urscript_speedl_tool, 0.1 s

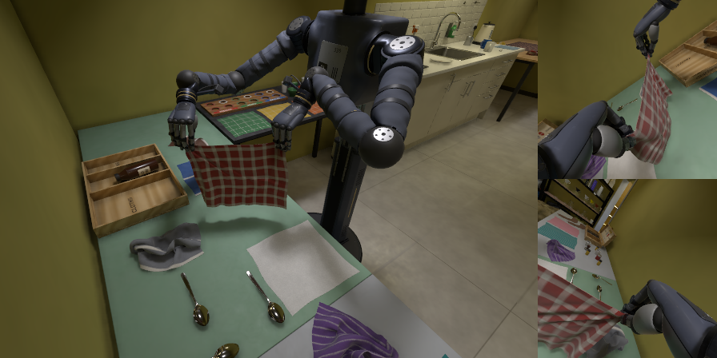R -235 424 708, 2 94 -35, 5 -35 -94, 0, tips 13 43 125, 20 51 126, 3 51 126, -12 47 122, -28 49 109. L 43 425 727, -7 100 -6, 76 9 65, 0, tips 15 -40 125, 21 -50 126, 4 -46 125, -13 -47 122, -28 -49 110. Base. Camera 732, 1 61 79, 100 -2 0

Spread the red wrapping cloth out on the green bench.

speedl(in_tool([0.024, 0.035, 0.024, 0.00, 0.00, 0.00]), a=5) # right
rq_move(255) # right
set_thumb([0.000, 0.000, 0.000]) # right
set_index([0.000, 0.000, 0.000]) # right
set_middle([0.000, 0.000, 0.000]) # right
set_ring([0.000, 0.000, 0.000]) # right
set_little([0.000, 0.000, 0.000]) # right
speedl(in_tool([-0.021, 0.007, 0.010, -0.13, -0.03, -0.04]), a=5) # left
rq_move(255) # left
set_thumb([0.000, 0.000, 0.000]) # left
set_index([0.000, 0.000, 0.000]) # left
set_middle([0.000, 0.000, 0.000]) # left
set_ring([0.000, 0.000, 0.000]) # left
set_little([0.000, 0.000, 0.000]) # left
set_base([0.000, 0.000, 0.00])
